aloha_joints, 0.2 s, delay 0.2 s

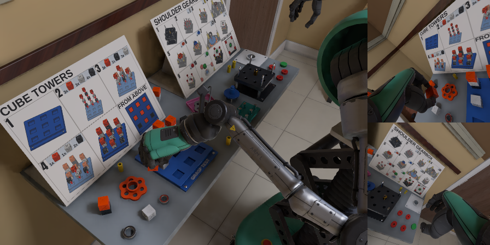R joints 92 74 -89 137 -126 65 -122, 431 -172 1033, 9 2 -100, 97 22 10, 40, tips 15 19 124, 21 74 125, 4 74 125, -12 75 122, -27 77 109. L joints -49 30 48 140 11 -73 60, 262 541 944, 12 21 -97, -50 -83 -24, 11, tips 15 -28 124, 15 -63 125, 7 -44 64, -9 -41 57, -22 -41 52. Torso joints 301. Camera -134 738 1519, 57 -41 -71, -58 -82 1
[-0.862, 0.531, 0.837, 2.437, 0.194, -1.273, 1.039, 0.11, 0.015, -0.028, 0.124, 0.015, -0.063, 0.125, 0.007, -0.044, 0.064, -0.009, -0.041, 0.057, -0.022, -0.041, 0.052, 1.604, 1.284, -1.548, 2.389, -2.204, 1.128, -2.121, 0.42, 0.015, 0.019, 0.124, 0.021, 0.074, 0.125, 0.004, 0.074, 0.125, -0.012, 0.075, 0.122, -0.027, 0.077, 0.109, 0.301]

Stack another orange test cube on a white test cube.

[-0.860, 0.504, 0.801, 2.418, 0.316, -1.040, 0.781, 0.00, 0.016, -0.043, 0.120, 0.017, -0.051, 0.122, 0.007, -0.044, 0.063, -0.010, -0.043, 0.056, -0.021, -0.041, 0.052, 1.603, 1.284, -1.548, 2.389, -2.204, 1.127, -2.121, 0.42, 0.015, 0.019, 0.124, 0.021, 0.075, 0.125, 0.004, 0.074, 0.125, -0.012, 0.075, 0.122, -0.027, 0.077, 0.109, 0.301]
